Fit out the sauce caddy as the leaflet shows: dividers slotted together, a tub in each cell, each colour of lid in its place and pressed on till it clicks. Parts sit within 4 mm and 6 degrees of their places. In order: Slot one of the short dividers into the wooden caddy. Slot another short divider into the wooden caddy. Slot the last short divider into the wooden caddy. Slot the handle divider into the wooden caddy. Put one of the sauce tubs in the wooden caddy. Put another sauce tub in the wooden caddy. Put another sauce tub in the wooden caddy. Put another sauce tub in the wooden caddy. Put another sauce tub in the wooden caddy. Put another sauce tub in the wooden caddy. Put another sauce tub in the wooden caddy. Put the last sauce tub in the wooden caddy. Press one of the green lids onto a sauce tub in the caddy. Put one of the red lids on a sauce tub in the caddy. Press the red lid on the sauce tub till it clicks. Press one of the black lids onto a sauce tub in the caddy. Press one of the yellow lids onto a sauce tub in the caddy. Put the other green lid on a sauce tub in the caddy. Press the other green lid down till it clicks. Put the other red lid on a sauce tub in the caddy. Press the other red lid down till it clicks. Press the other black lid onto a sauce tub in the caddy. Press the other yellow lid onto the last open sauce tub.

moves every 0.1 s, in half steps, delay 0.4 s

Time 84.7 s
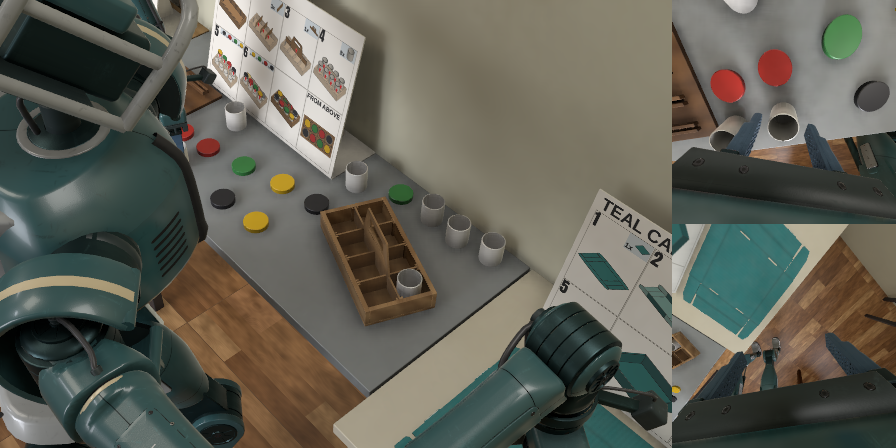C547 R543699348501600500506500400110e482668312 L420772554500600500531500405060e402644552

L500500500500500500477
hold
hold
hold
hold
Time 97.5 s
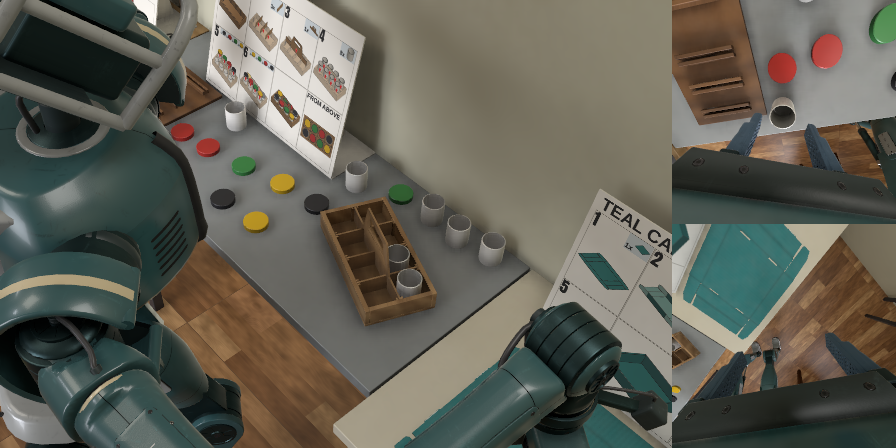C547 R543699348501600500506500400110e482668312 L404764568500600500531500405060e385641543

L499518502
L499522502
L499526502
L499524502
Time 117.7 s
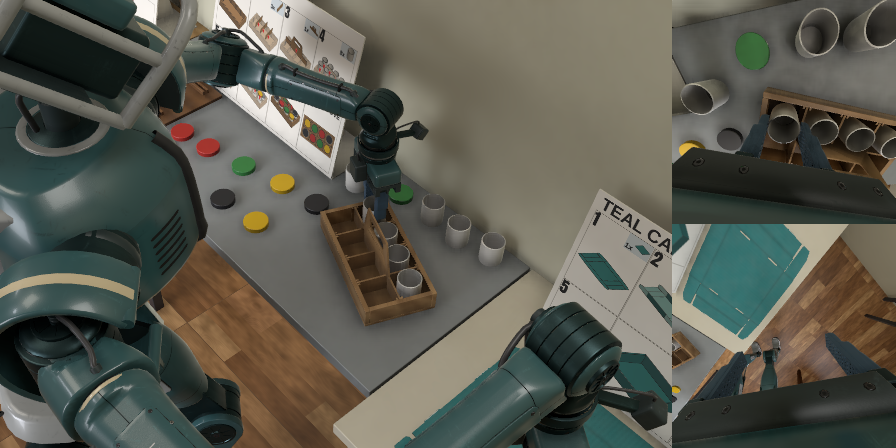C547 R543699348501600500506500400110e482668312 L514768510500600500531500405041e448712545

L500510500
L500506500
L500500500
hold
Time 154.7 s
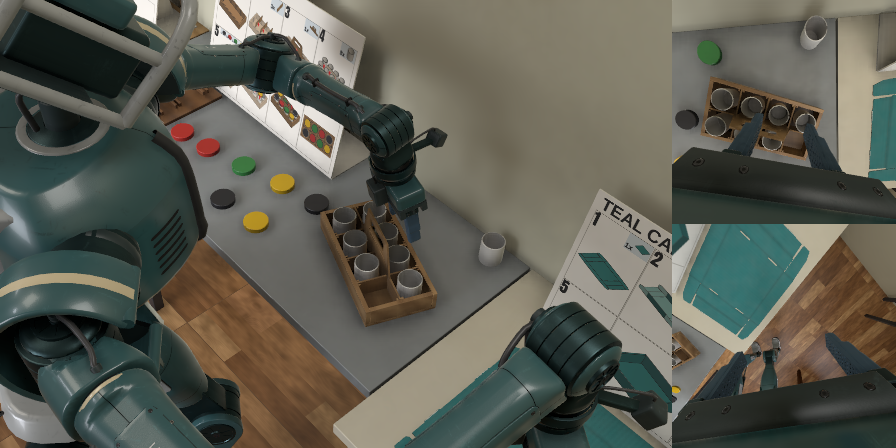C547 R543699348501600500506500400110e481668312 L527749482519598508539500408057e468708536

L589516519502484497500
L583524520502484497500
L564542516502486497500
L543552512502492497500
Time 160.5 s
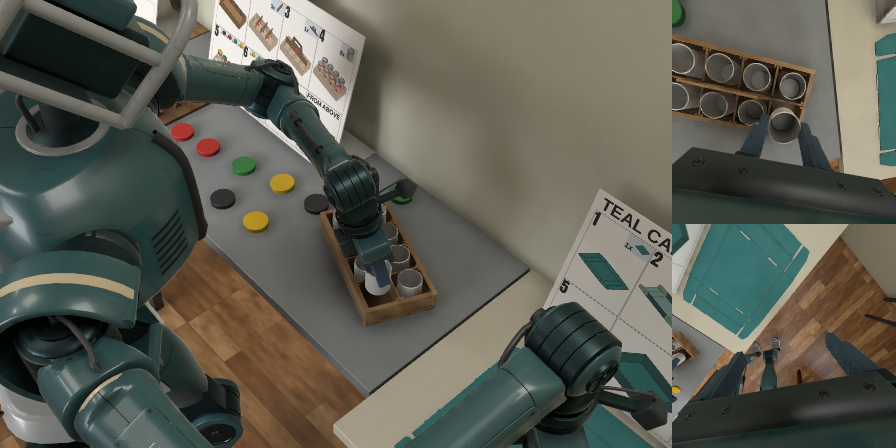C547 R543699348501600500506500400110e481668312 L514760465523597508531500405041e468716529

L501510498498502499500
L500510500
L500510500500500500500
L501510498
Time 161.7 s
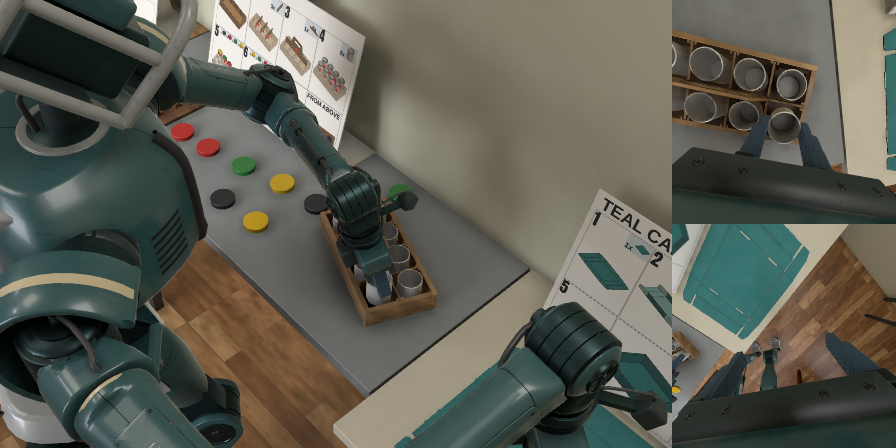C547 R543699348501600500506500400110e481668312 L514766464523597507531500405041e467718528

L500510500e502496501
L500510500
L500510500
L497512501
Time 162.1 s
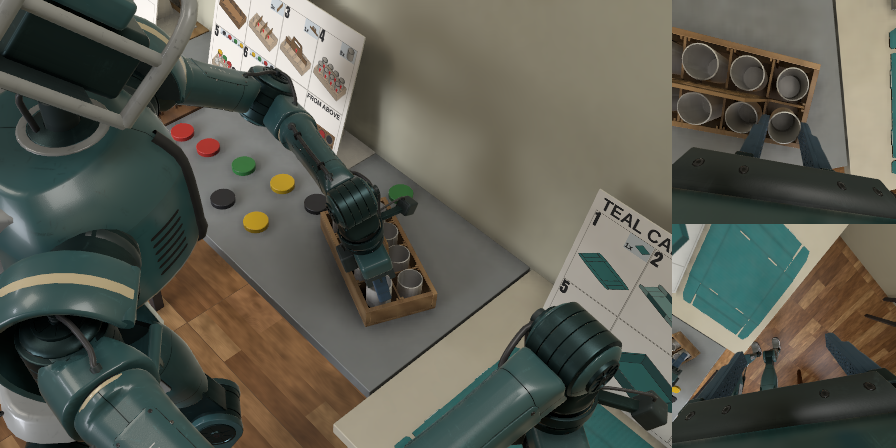C547 R543699348501600500506500400110e481668312 L514769464523597507531500405041e467719527

L500510500
L500500500
hold
hold
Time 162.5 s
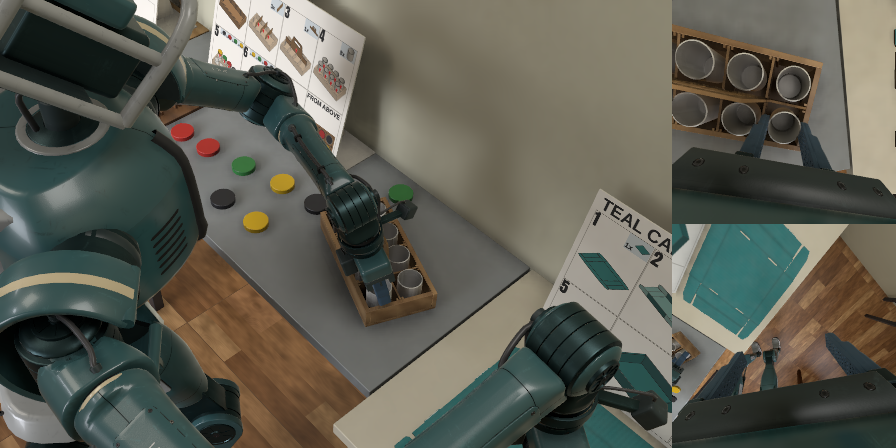C547 R543699348501600500506500400110e481668312 L514771464523597507531500405041e467718528

hold
hold
hold
L500500500500500500514
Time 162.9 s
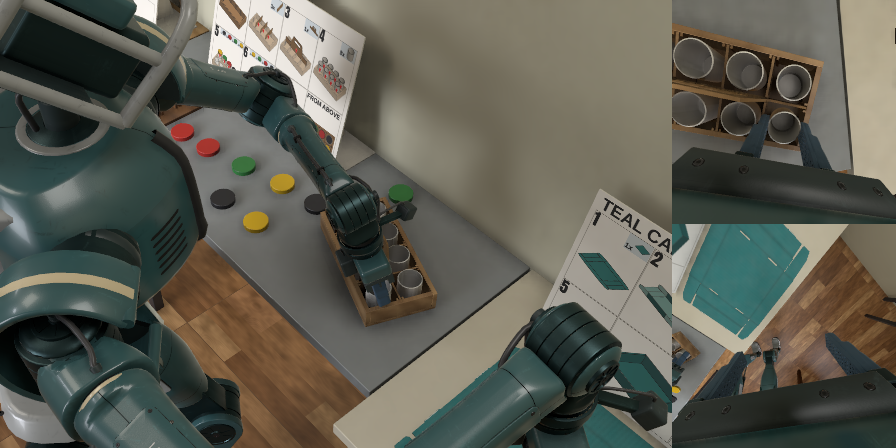C547 R543699348501600500506500400110e481668312 L514771464523597507531500405041e467719527

L500500500500500500506
hold
hold
L500498500
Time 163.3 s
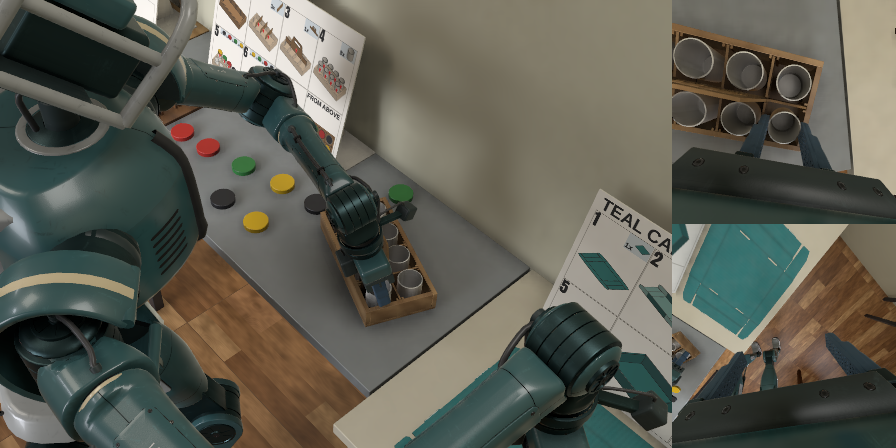C547 R543699348501600500506500400110e481668312 L514771464523597507531500405041e467719527

L500486500
L500472500
L499458502
L491454513
L477464538
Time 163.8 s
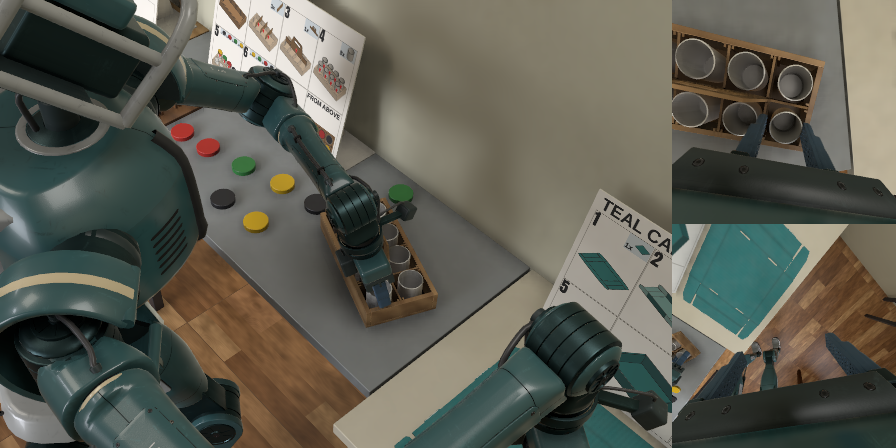C547 R543699348501600500506500400110e481668312 L514771464523597507531500405047e467719527

L461480561499500502517
L452494574499500504500
L449500579498500506500
L449502579497500508500
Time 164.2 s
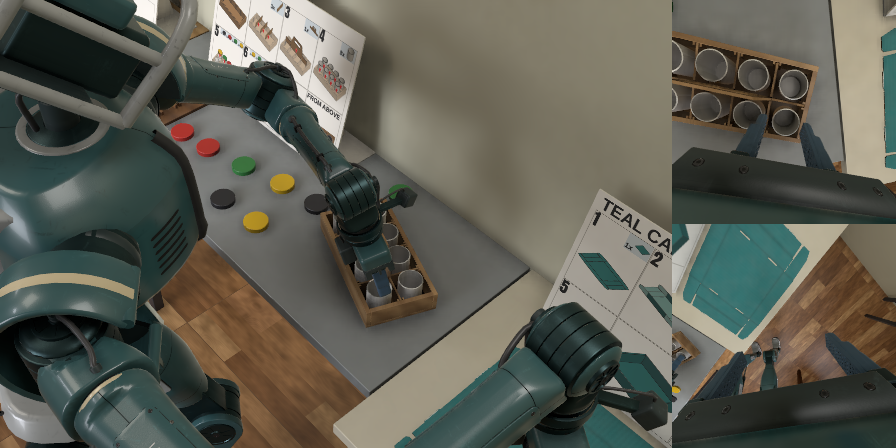C547 R543699348501600500506500400110e481668312 L513763465523597507531500405047e467716529

L449502579498500506500e429444563
L447502578498500506500
L446504580499500509500
L449504579499500509500
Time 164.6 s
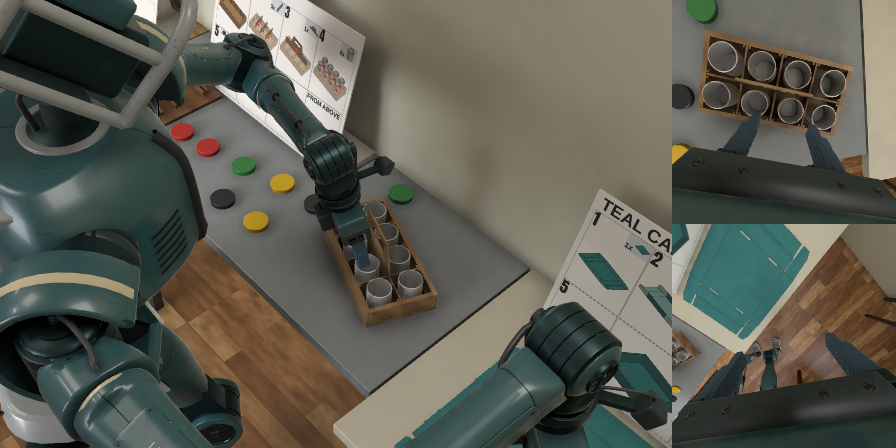C547 R543699348501600500506500400110e481668312 L505760478521597507531500405064e455710543

L449504579497500508500
L446504580497500508500
L447506578498500506500
L446508577498500506500
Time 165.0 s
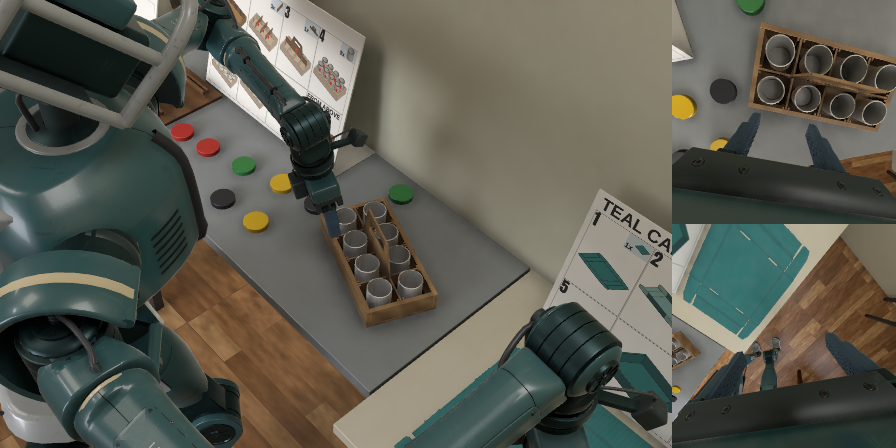C547 R543699348501600500506500400110e481668312 L492761498516599505531500405064e439697555

L444508576499500509500
L445510574499500509500
L442512575498498506500
L442512575498498506500
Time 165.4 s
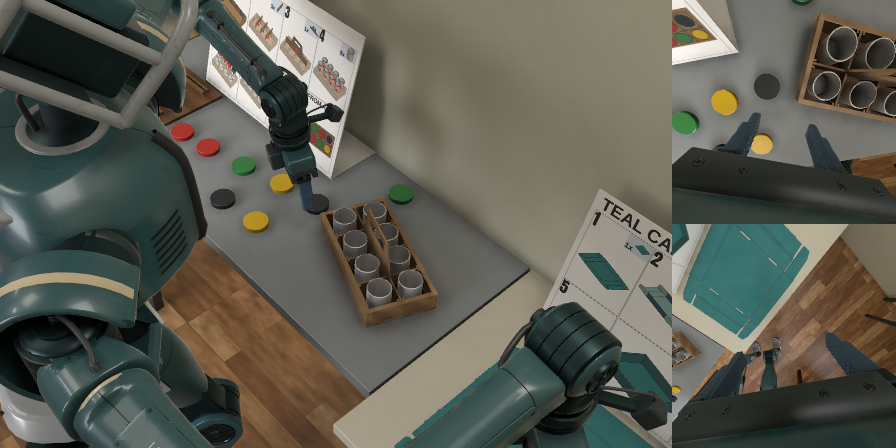C547 R543699348501600500506500400110e481668312 L481762515511599503531499405064e424679561

L442512575497500508500e472454488
L446514570498500506500
L450516563499500504500
L460522548499500504500
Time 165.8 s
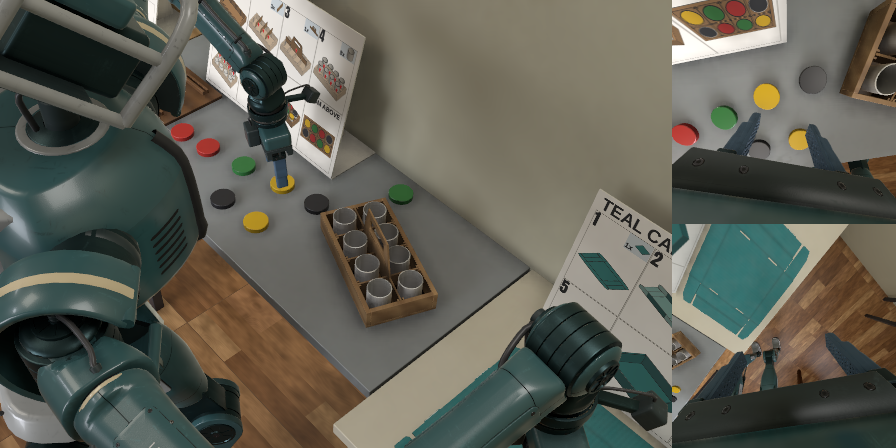C547 R543699348501600500506500400110e481668312 L468764531505600501531500405064e414663560

L471528536
L484528520
L492522509
L496512502
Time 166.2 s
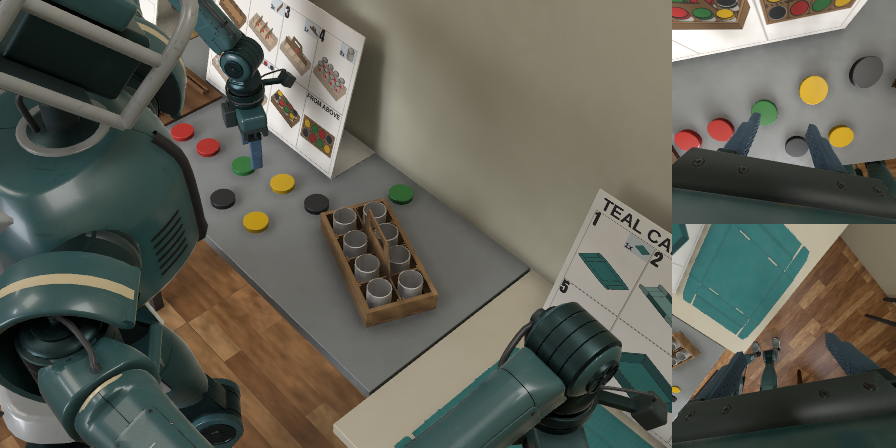C547 R543699348501600500506500400110e482668312 L456767546501600500531500405064e409654558

hold
L500500500
hold
hold
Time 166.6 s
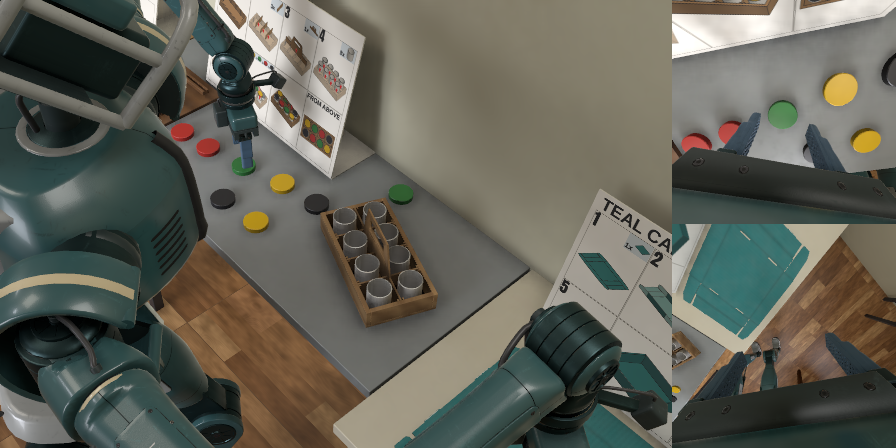C547 R543699348501600500506500400110e482668312 L452772551500600500531500405064e410656558

L500506500
L502512501
L501516503
L501520503
L500522500
L500522500
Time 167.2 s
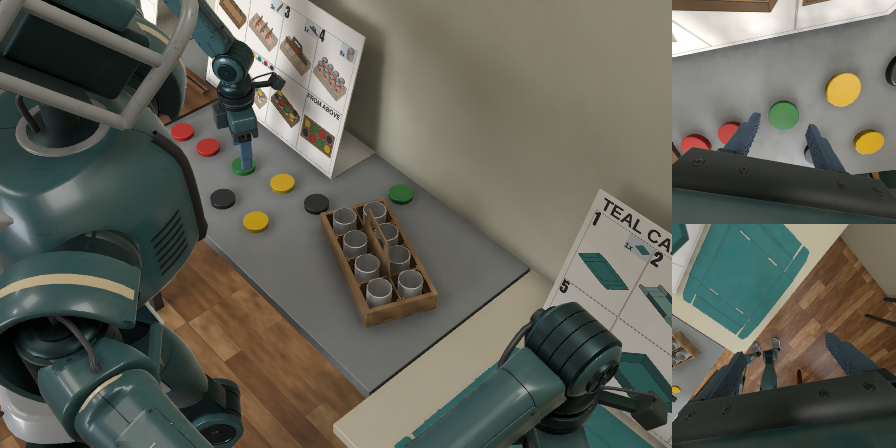C547 R543699348501600500506500400110e482668312 L452773551500600500531500405064e411656558

L500518500
L502512501
L500506500
hold
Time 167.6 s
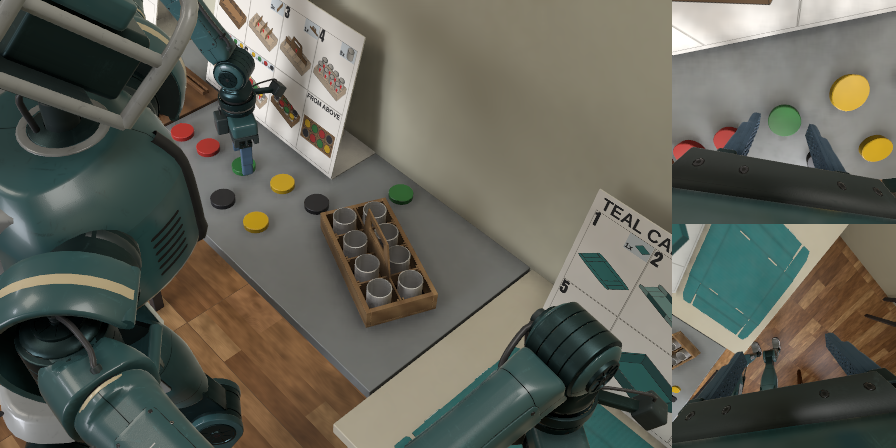C547 R543699348501600500506500400110e482668312 L452778552500600500531500405064e412660559

hold
L500500500500500500479
hold
hold
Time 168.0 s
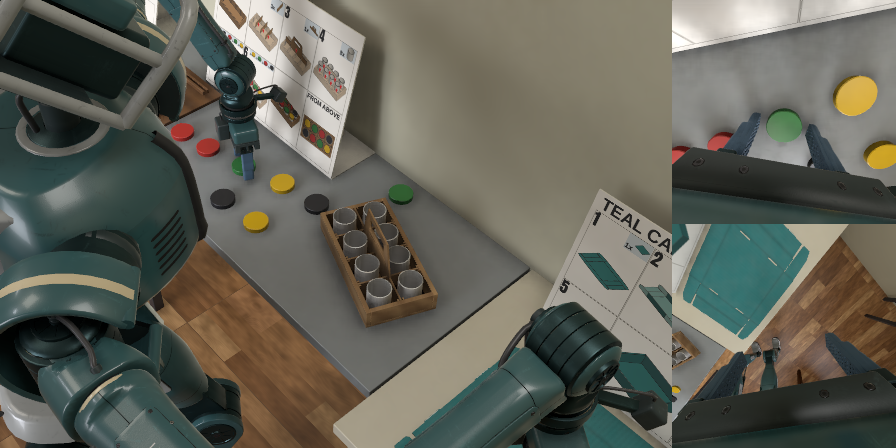C547 R543699348501600500506500400110e482668312 L452781552500600500531500405064e413662560

hold
hold
hold
hold
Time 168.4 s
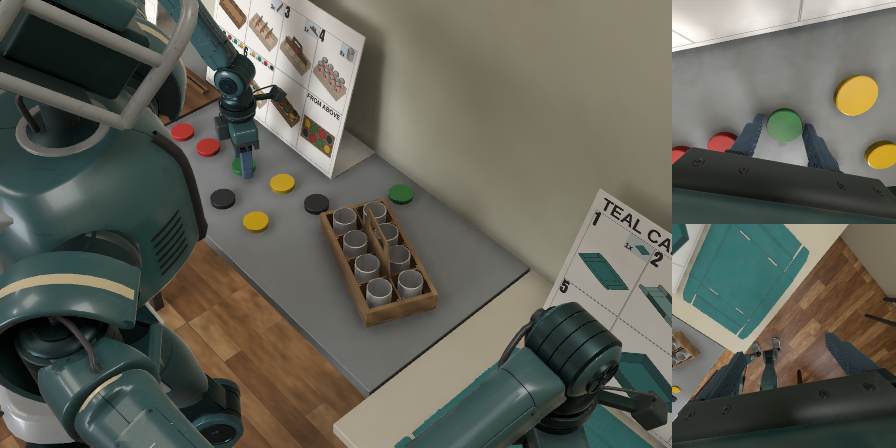C547 R543699348501600500506500400110e482668312 L452781552500600500531500405054e413662560

hold
L500486500
L500472500
L504454498
L509442494
L529442479
L552450463500500500500
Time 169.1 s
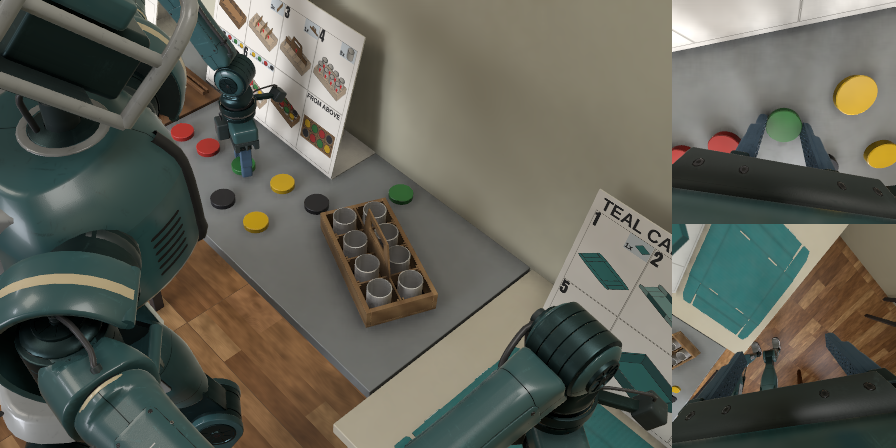C547 R543699348501600500506500400110e482668312 L452779552500600500531500405047e413661560

L566462453
L571470449
L572472450
L572472450
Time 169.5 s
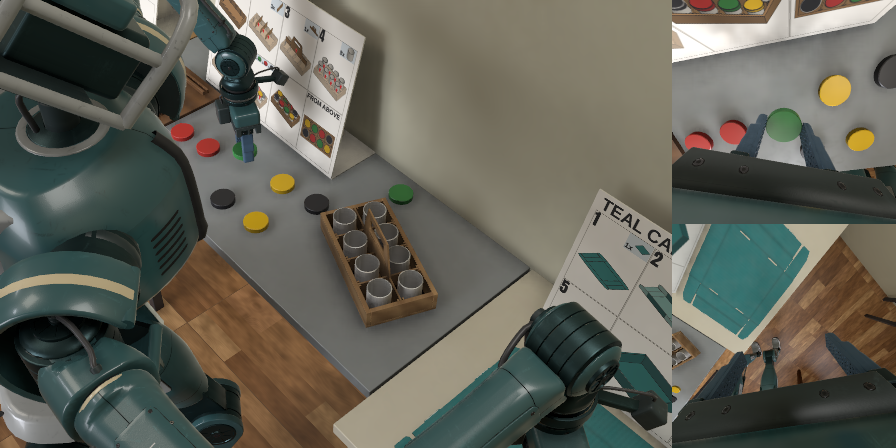C547 R543699348501600500506500400110e482668312 L455768550500600500531500405047e410654558

L571474449
L569478448
L569480445
L571482442
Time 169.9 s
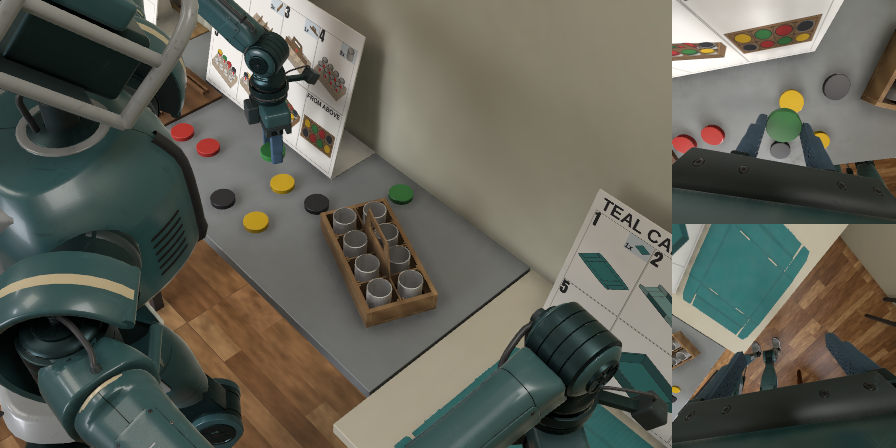C547 R543699348501600500506500400110e482668312 L468761541500600500531500405047e413661560

L569484440e568572488
L570486439
L567488439501500498500
L566490438
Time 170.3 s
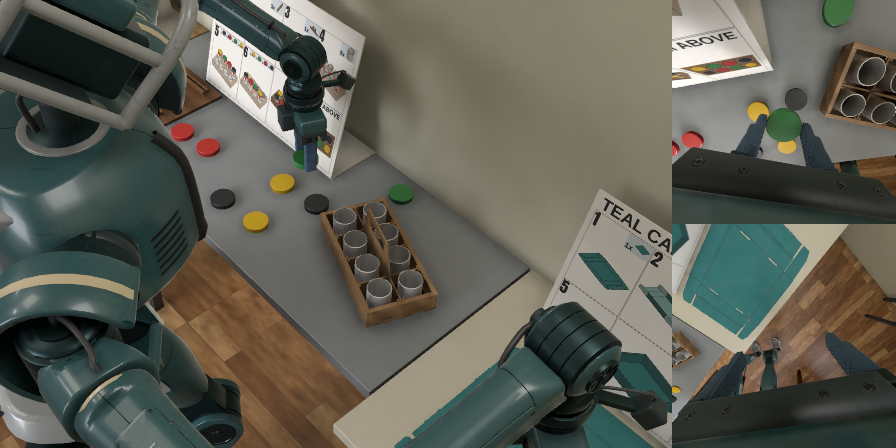C547 R543699348501600500506500400110e482668312 L485755528500600500531500405047e422676561

L566488438
L563486439
L555488443
L547494452
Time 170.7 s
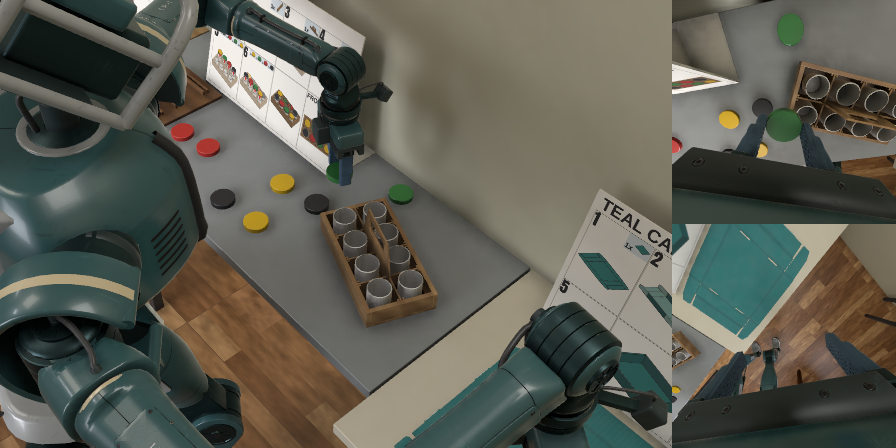C547 R543699348501600500506500400110e482668312 L500752515500600500531500405047e438692557

L532502464
L517510475
L506508487
hold
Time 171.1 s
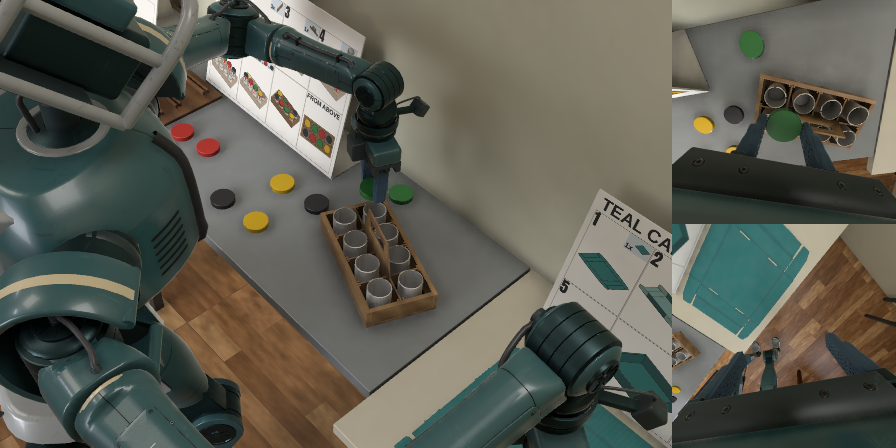C547 R543699348501600500506500400110e482668312 L514749502500600501531500405047e455700548

hold
hold
hold
L503506499
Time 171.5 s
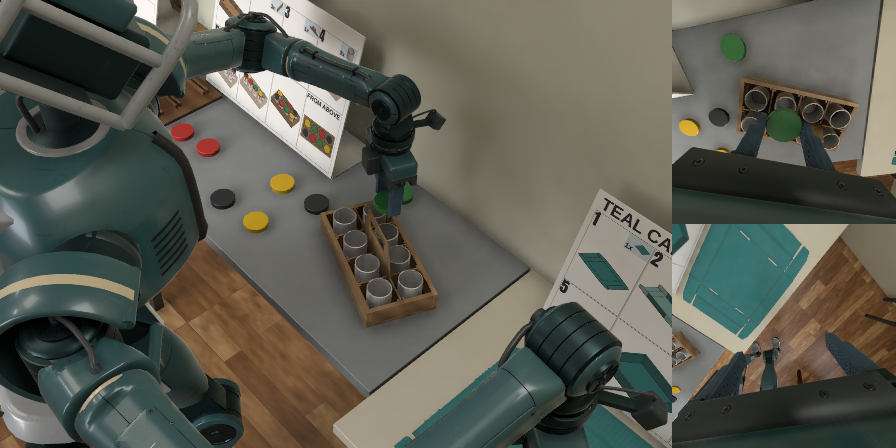C547 R543699348501600500506500400110e482668312 L519750496500600500531500405047e461703544

L503512499
L502520497
L502526497
L501530498
L500532500
L499530502
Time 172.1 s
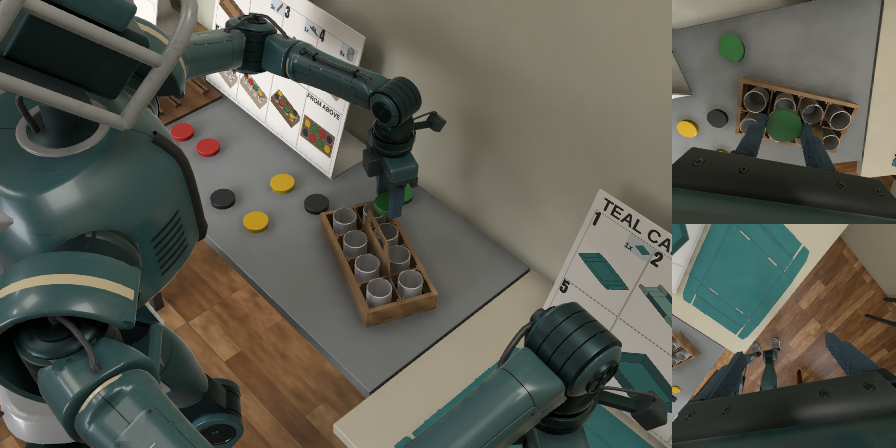C547 R543699348501600500506500400110e482668312 L519751496500600500531500405047e461704543

L499530502
L500530500
L500526500
L500522500
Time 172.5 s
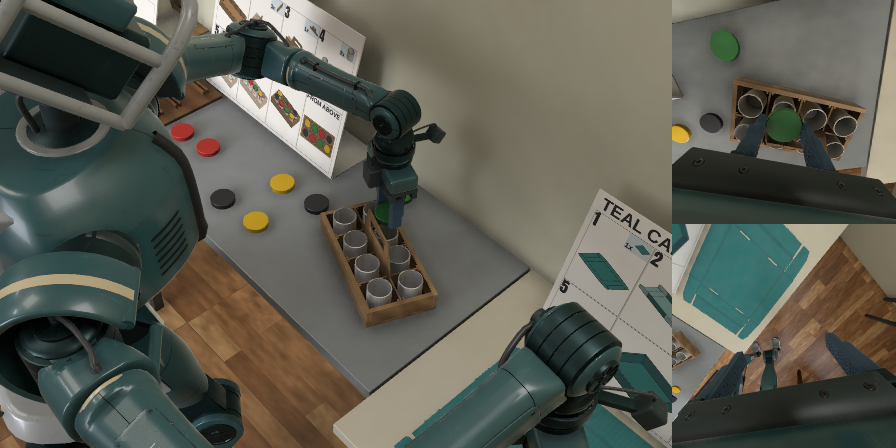C547 R543699348501600500506500400110e482668312 L519758496500600500531500405047e460706542

L501514498
L501506498
L500502500
hold
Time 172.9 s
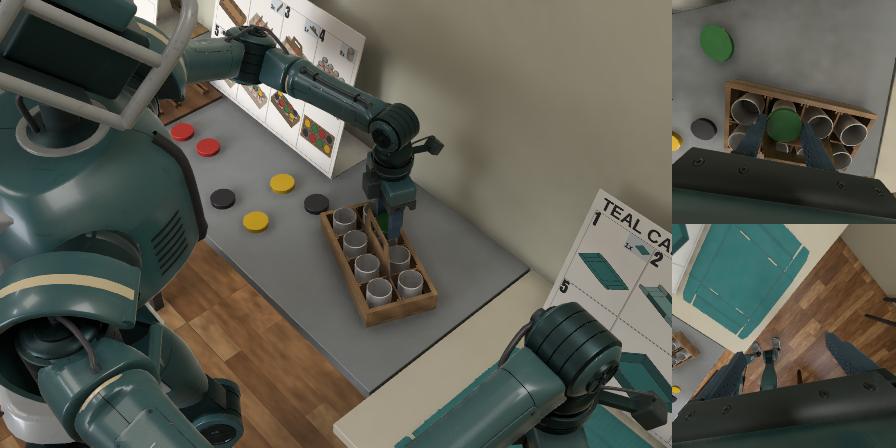C547 R543699348501600500506500400110e482668312 L519764496500600500531500405047e459708542

hold
hold
hold
L500502500
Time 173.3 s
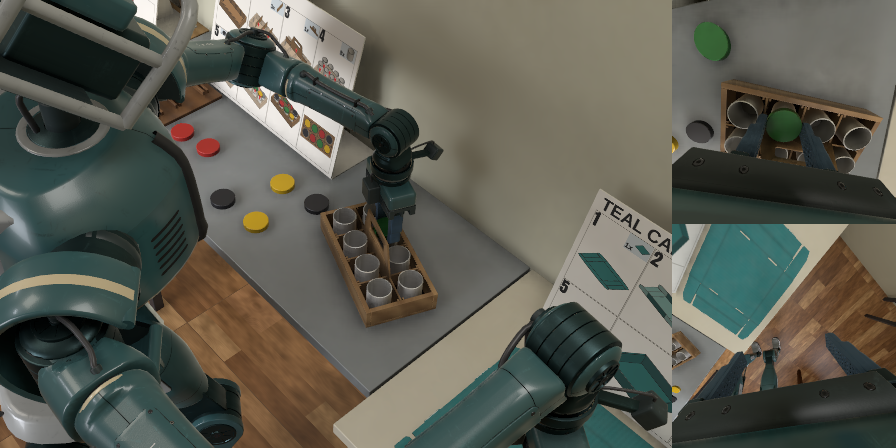C547 R543699348501600500506500400110e482668312 L519766495500600500531500405047e459709541

hold
L499504502
L500502500499500502500
L500502500
L500502500
L500504500
hold
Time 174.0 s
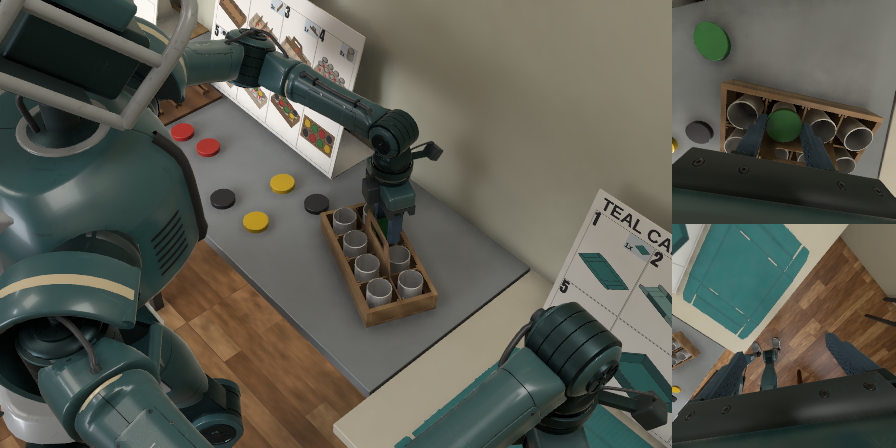C547 R543699348501600500506500400110e482668312 L519767496500600500531500405047e459709541

L500500500
hold
hold
hold
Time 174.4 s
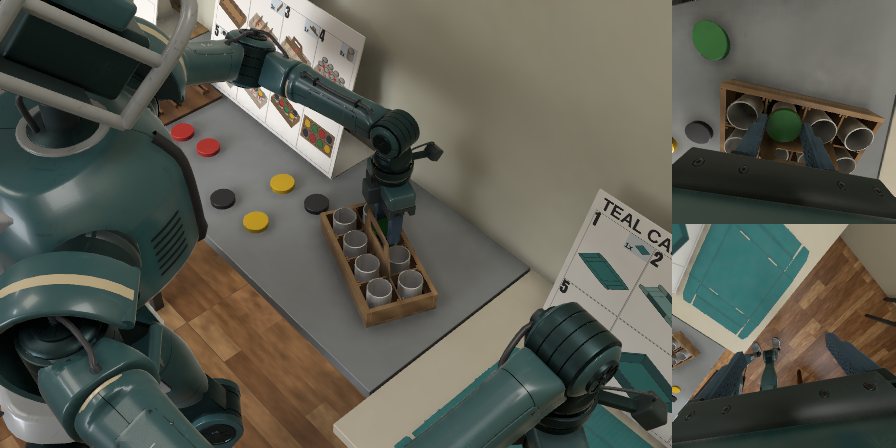C547 R543699348501600500506500400110e482668312 L519767496500600500531500405047e459709541

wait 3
L498500499
hold
L500502500
L500504500
L500504500
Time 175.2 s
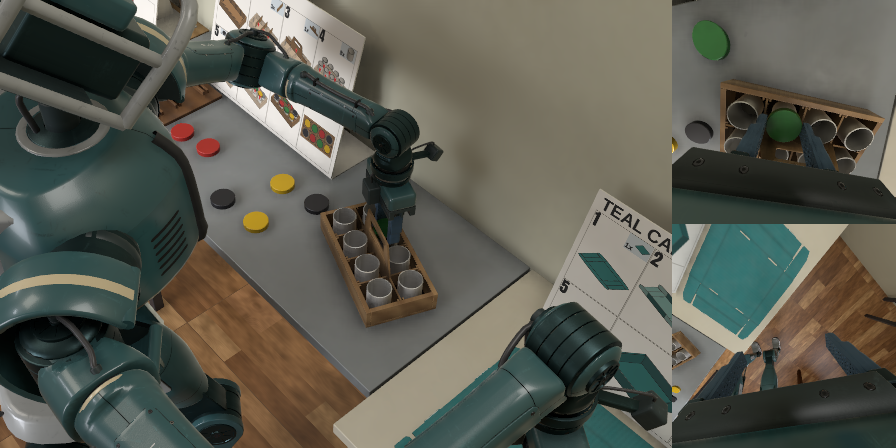C547 R543699348501600500506500400110e482668312 L519767496500600500531500405047e459709541

hold
L500506500
hold
hold
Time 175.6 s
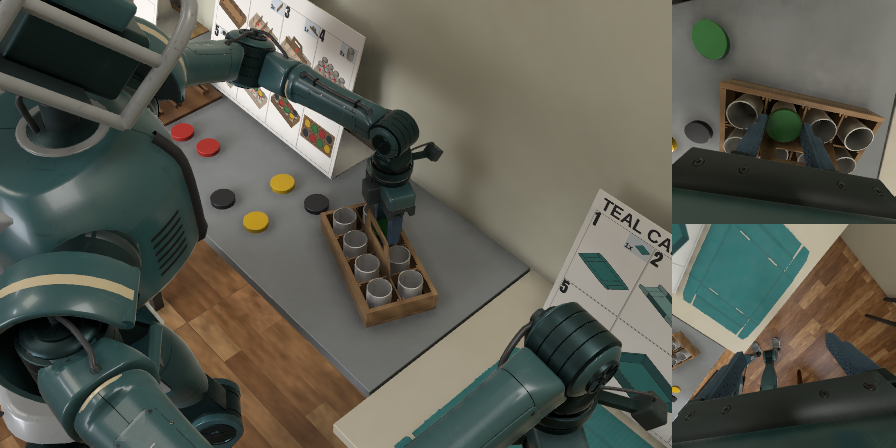C547 R543699348501600500506500400110e482668312 L519767495500600500531500405047e459709541

hold
hold
hold
hold
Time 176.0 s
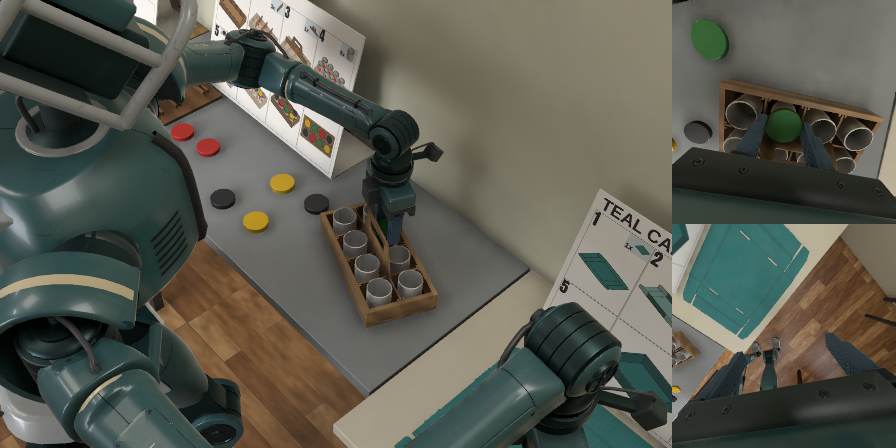C547 R543699348501600500506500400110e482668312 L519767495500600500531500405047e459709541

hold
L499504502500500500490
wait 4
L500506500
L500508500
L499508502
L499508502
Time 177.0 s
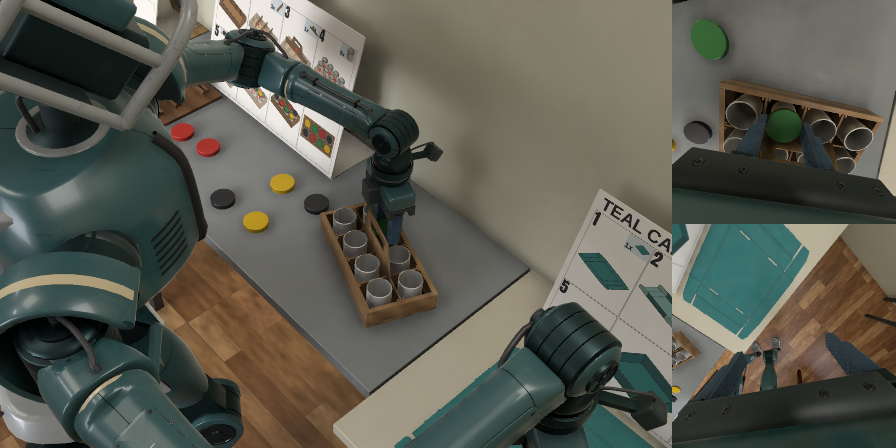C547 R543699348501600500506500400110e482668312 L519767495500600499531499405046e459709541

L499510502
L500510500503500499500
hold
L498502499
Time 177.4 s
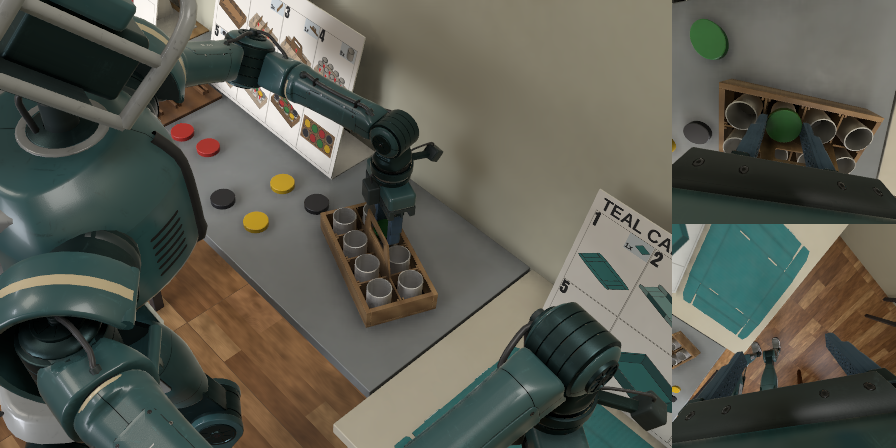C547 R543699347501600500506500400110e482668312 L519767495500600499531499405046e459709541

hold
hold
hold
hold
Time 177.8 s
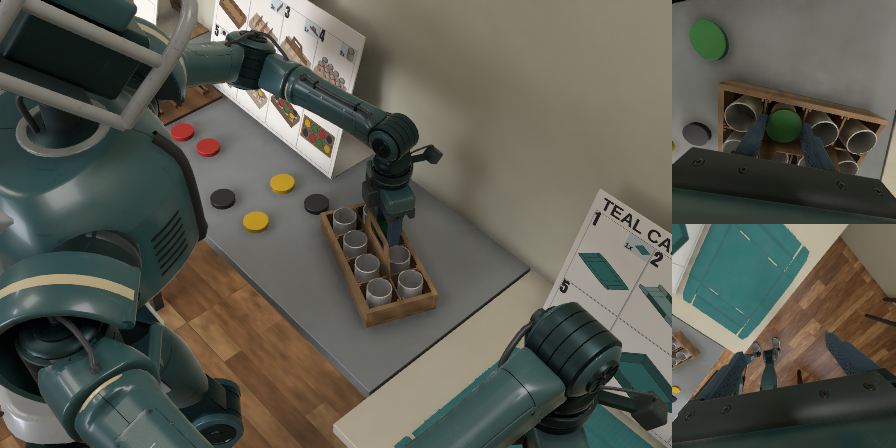C547 R543699348501600500506500400110e482668312 L519769495500600500531500405046e459710541

hold
hold
hold
L500504500
L500506500
hold
L500508500
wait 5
L499506502
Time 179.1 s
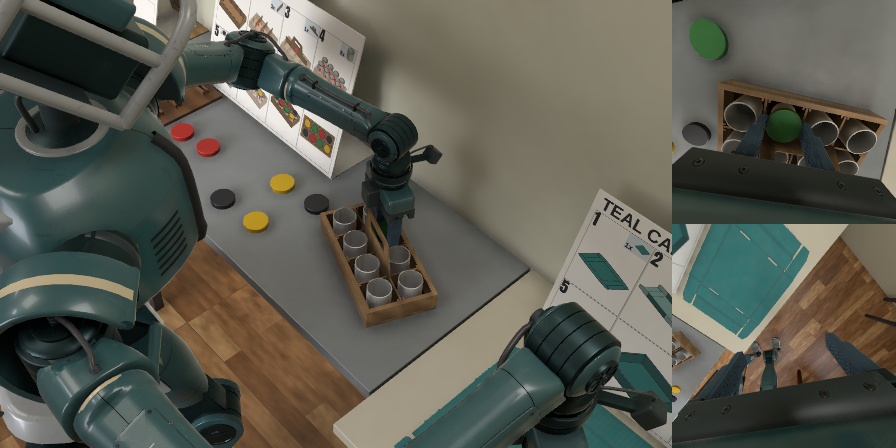C547 R543699347501600500506500400110e482668312 L519769495501600500531500405046e459710541

L499504502499500502514
L500502500499500502504
L500502500
hold
L500498500
L500490500
L500478500
L500464500
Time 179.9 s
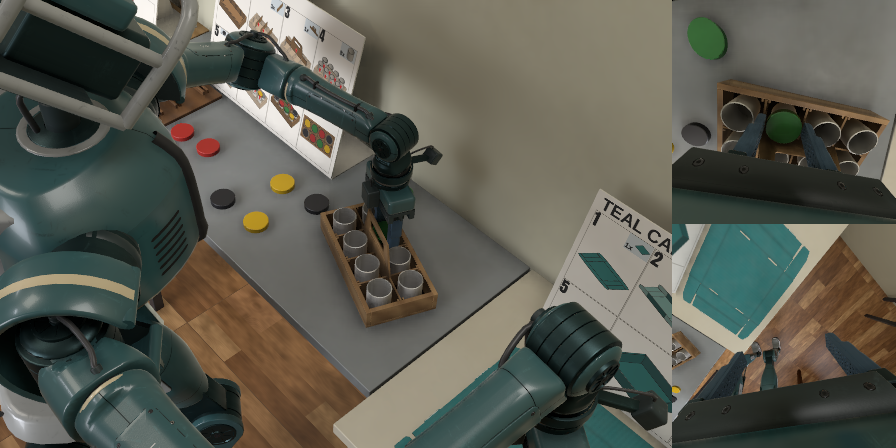C547 R543699348501600500506500400110e482668312 L519769495500600500531500405050e459710541

L502454501
L502440501
L496434507
L473450525
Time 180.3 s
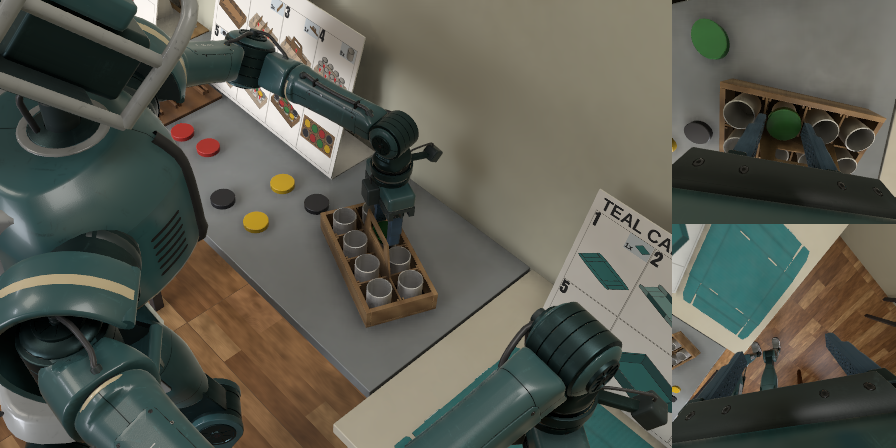C547 R543699348501600500506500400110e482668312 L519767495500600500531500405050e459709541

L450476546500500500514
L435498557
L432512558
L432518558
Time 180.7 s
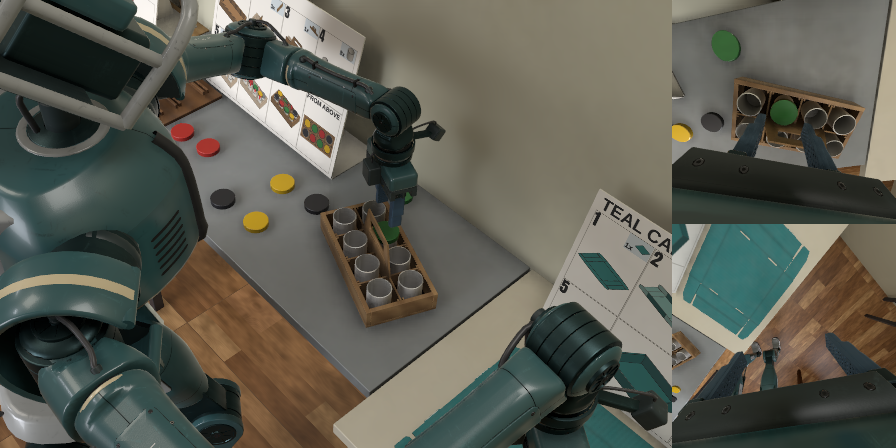C547 R543699348501600500506500400110e482668312 L519756496500600500531500405050e460705543

L431518560
L431516560
L432516558
L432516558
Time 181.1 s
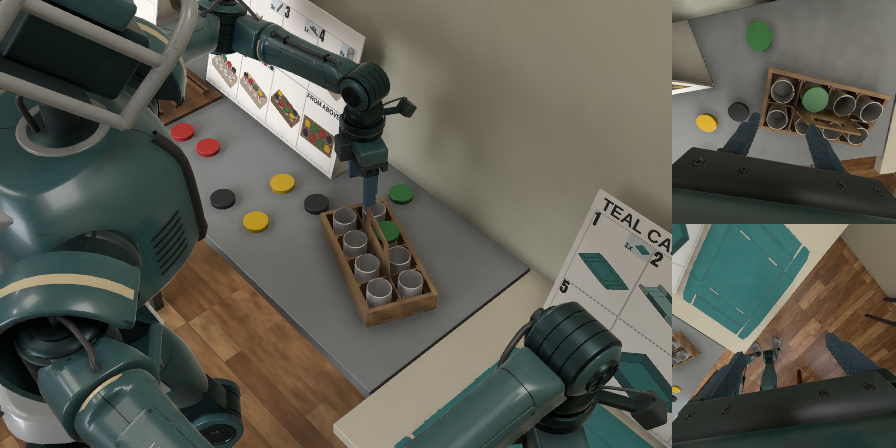C547 R543699348501600500506500400110e482668312 L506752507500600500531500405064e446698553

L432514558
L431514560501498503500
L429516558
L430514557
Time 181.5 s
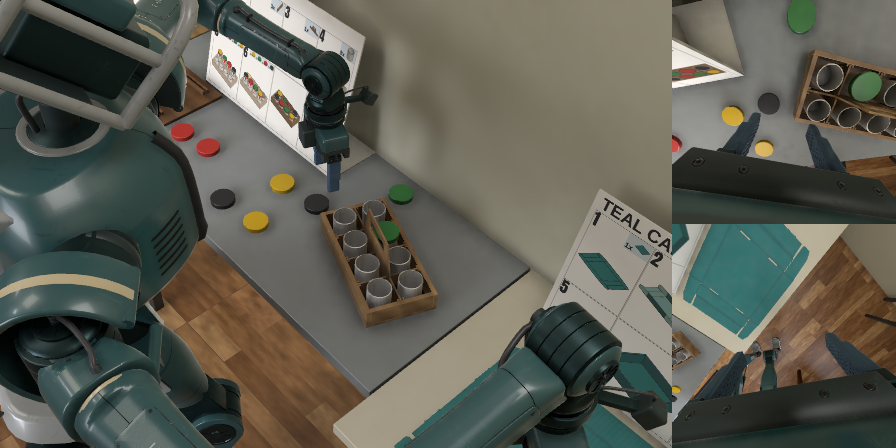C547 R543699348501600500506500400110e482668312 L491756520500600500531500405064e429685560

L430512557e460432488
L429512556
L429514556
L429514556
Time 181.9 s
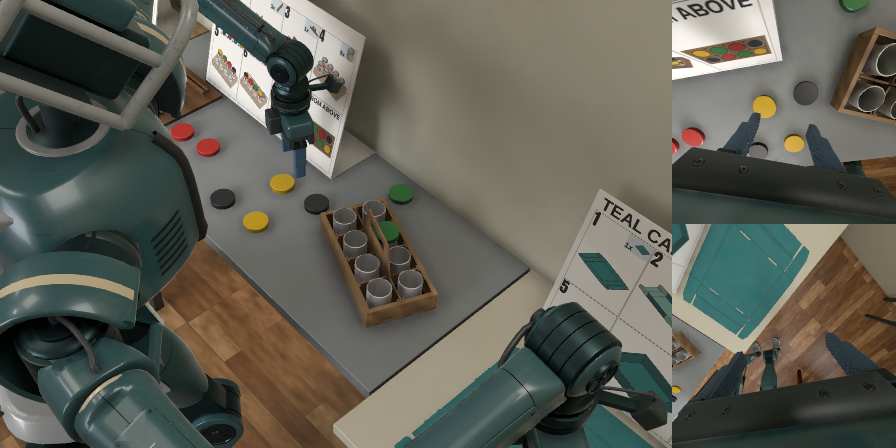C547 R543699348501600500506500400110e482668312 L476760532499600500532500405064e417668561

L429512556500500500500
L429512556
L429512556
L435512550
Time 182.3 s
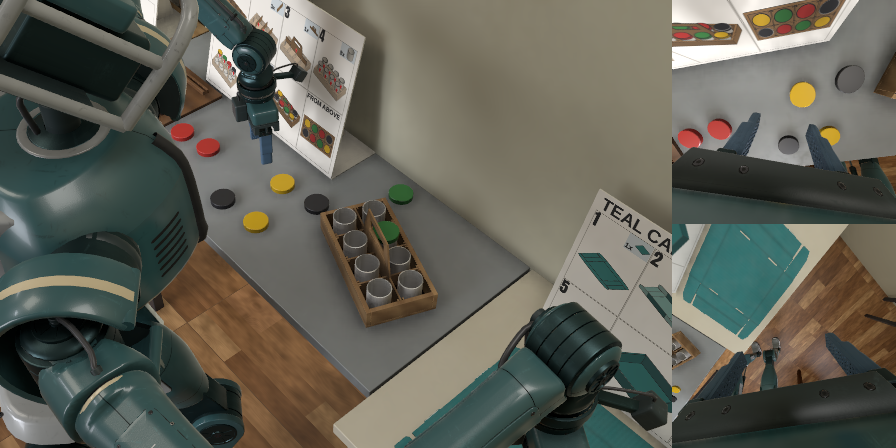C547 R543699348501600500506500400110e482668312 L460762544499600500532500405064e410654557

L443512546
L455518537
L469526525
L481528514
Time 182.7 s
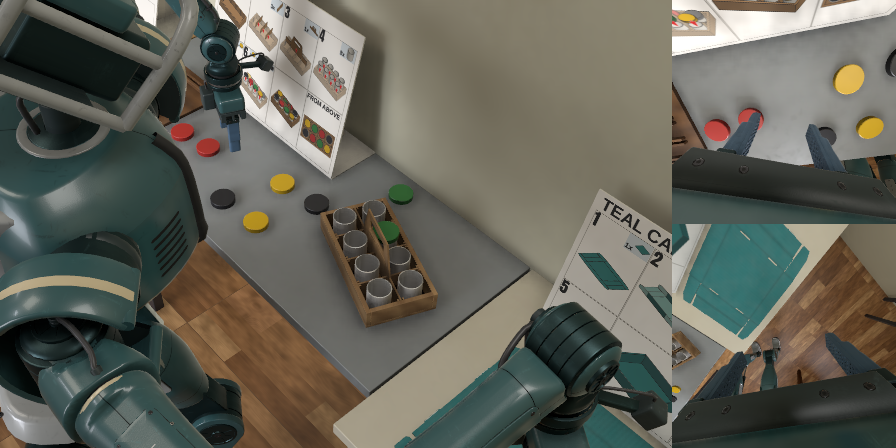C547 R543699348501600500506500400110e482668312 L446765555500600500532500405064e407646554

L490522508
L495512504
hold
hold
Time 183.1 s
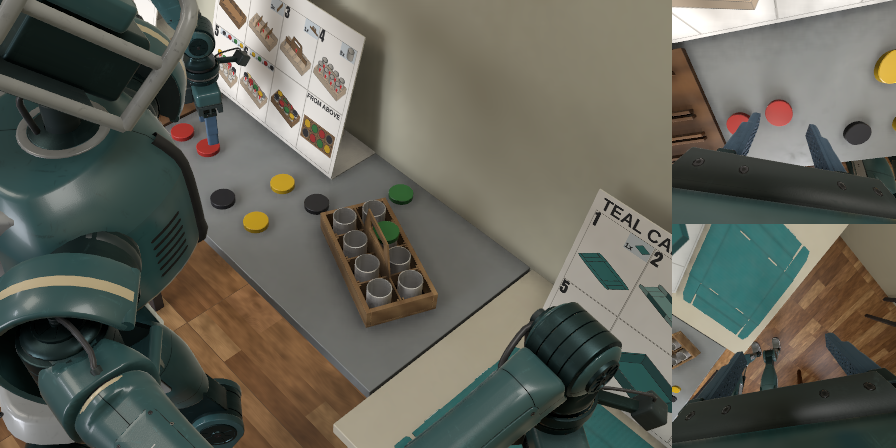C547 R543699348501600500506500400110e482668312 L434769564500600500532500405064e406646554

L500500500
hold
hold
L500506500
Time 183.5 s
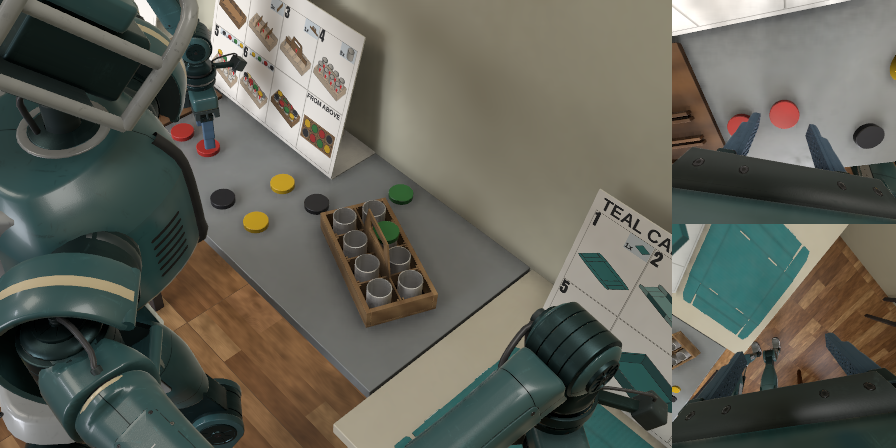C547 R543699348501600500506500400110e482668312 L433772565499600500532500405064e406649555

L500512500
L500518500
L501522498
L501524498
L500522500
L499518502
